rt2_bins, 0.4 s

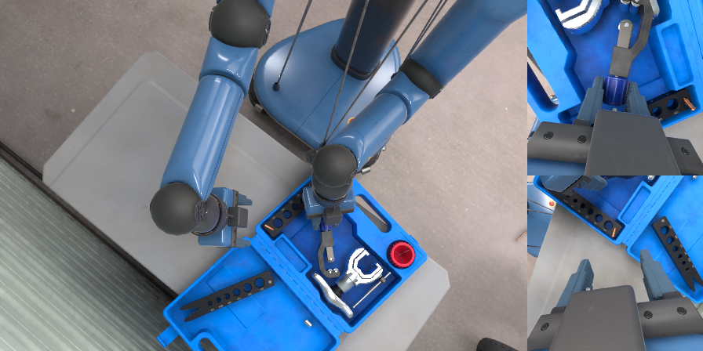R 629 104 181, -20 31 -93, 81 59 2, 66. L 514 233 57, 26 26 -93, 72 -69 1, 32. Camera 643 166 1015, -13 -10 -99, -62 79 0

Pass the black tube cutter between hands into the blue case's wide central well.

0 128 128 128 128 128 128 77 128 128 106 128 128 128 255
